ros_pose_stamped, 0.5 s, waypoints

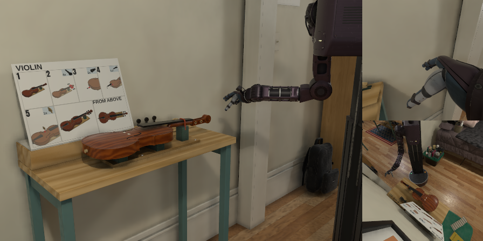R 410 -420 914, 71 -24 -66, 0 -94 34, 81, tips 13 -11 103, 20 89 104, 5 89 105, -9 34 56, -18 33 50. Base. Camera 506 1251 1248, 8 -97 -24, -100 -8 -1
pose: {position: {x: 0.4097, y: -0.4200, z: 0.9143}, orientation: {x: 0.908, y: 0.066, z: 0.382, w: 0.158}}
gripper: {position: 0.0806}
thumb: {thumb_x: 0.0127, thumb_y: -0.0106, thumb_z: 0.1032}
index: {index_x: 0.0199, index_y: 0.0889, index_z: 0.1043}
middle: {middle_x: 0.0053, middle_y: 0.0895, middle_z: 0.1053}
ring: {ring_x: -0.0085, ring_y: 0.0338, ring_z: 0.0557}
little: {little_x: -0.0179, little_y: 0.0331, little_z: 0.0496}
base: {forward: 0.0000, left: 0.0000, turn_left: 0.000}

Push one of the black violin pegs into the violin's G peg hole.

pose: {position: {x: 0.4109, y: -0.4204, z: 0.9135}, orientation: {x: 0.908, y: 0.066, z: 0.381, w: 0.158}}
thumb: {thumb_x: 0.0125, thumb_y: -0.0103, thumb_z: 0.1033}
middle: {middle_x: 0.0048, middle_y: 0.0895, middle_z: 0.1053}
ring: {ring_x: -0.0086, ring_y: 0.0331, ring_z: 0.0563}
little: {little_x: -0.0176, little_y: 0.0331, little_z: 0.0496}
base: {forward: 0.0712, left: -0.0575, turn_left: 0.285}
